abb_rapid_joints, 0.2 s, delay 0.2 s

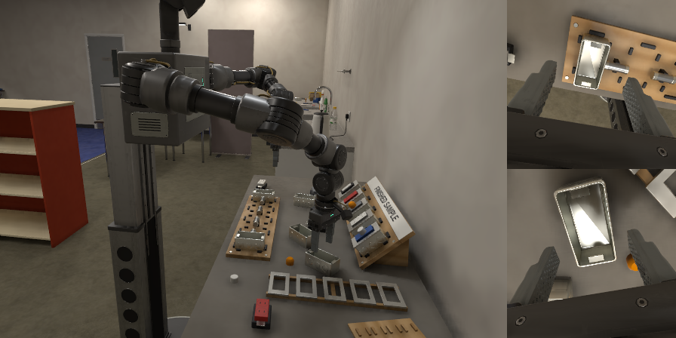R joints 81 9 -118 64 -59 4 4, 582 -142 87, -1 1 -100, -58 -82 0, 72. L joints 94 58 -114 127 -72 -11 -22, 385 365 205, 0 0 -100, 2 -100 0, 70. Torso joints 929. Base. Camera 500 -1132 619, -14 95 -29, 99 15 2
T_ROB_R: MoveAbsJ [80.6,8.8,-118.0,64.0,-59.4,4.3,3.9], vmax, fine, tool0;
T_ROB_R: g_MoveTo 72.4;
T_ROB_L: MoveAbsJ [93.8,58.0,-114.2,127.0,-71.8,-11.0,-22.2], vmax, fine, tool0;
T_ROB_L: g_MoveTo 70.4;
Set_torso [929.0];
Set_base [0.0,0.0,0.0];

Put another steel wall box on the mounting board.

T_ROB_R: MoveAbsJ [79.5,7.8,-118.5,61.3,-58.8,4.4,3.4], vmax, fine, tool0;
T_ROB_L: MoveAbsJ [93.8,58.0,-114.2,127.0,-71.8,-10.9,-22.2], vmax, fine, tool0;
Set_base [0.1,0.0,0.0];
